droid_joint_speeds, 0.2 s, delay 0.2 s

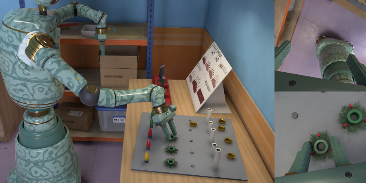R joints 61 43 -51 63 59 -84 -91, 640 -490 32, 33 -37 -87, -75 -66 0, 38. L joints 105 64 -94 128 126 -108 99, 400 261 182, 0 0 -100, 0 -100 0, 110. Torso joints 269. Base. Camera 248 -1561 849, 18 87 -47, 98 -20 1

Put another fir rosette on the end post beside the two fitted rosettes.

[0.00, 0.01, 0.00, 0.01, 0.01, -0.01, 0.00, 0.82, 0.00, 0.00, 0.00, 0.00, 0.00, 0.00, 0.00, 0.00, 0.000, 0.000, 0.000, 0.00]
